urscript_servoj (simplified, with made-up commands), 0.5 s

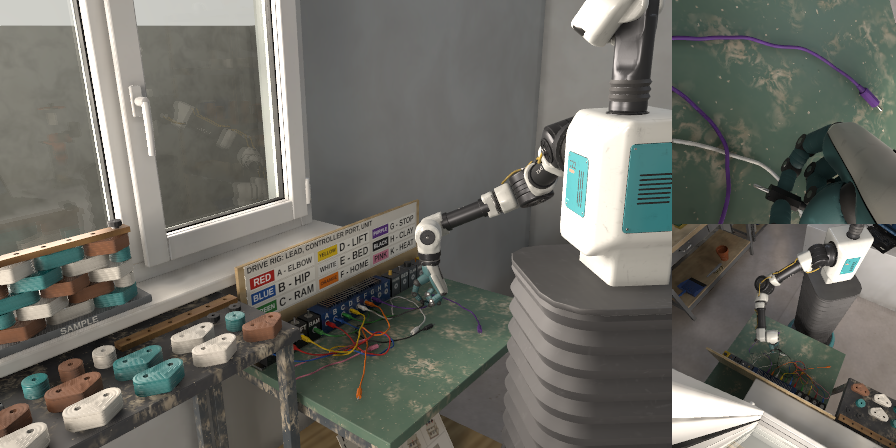R joints -17 60 77 -113 70 -6, 285 -499 53, 56 -2 -83, -82 14 -55, 1, tips 19 35 106, 21 56 108, 6 45 63, -10 43 56, -22 42 51. Torso joints 384. Base. Camera 505 980 783, 1 -95 -30, -100 0 -4
servoj([-0.2993, 1.0438, 1.3511, -1.9706, 1.2137, -0.0992])
rq_move(252)
set_thumb([0.019, 0.035, 0.106])
set_index([0.021, 0.056, 0.108])
set_middle([0.006, 0.045, 0.063])
set_ring([-0.010, 0.043, 0.056])
set_little([-0.022, 0.042, 0.051])
set_torso([0.384])
set_base([0.000, 0.000, 0.0000])

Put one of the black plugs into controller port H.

servoj([-0.3337, 1.0792, 1.4306, -2.1785, 1.1033, -0.4961])
rq_move(255)
set_thumb([0.020, 0.045, 0.101])
set_index([0.021, 0.047, 0.102])
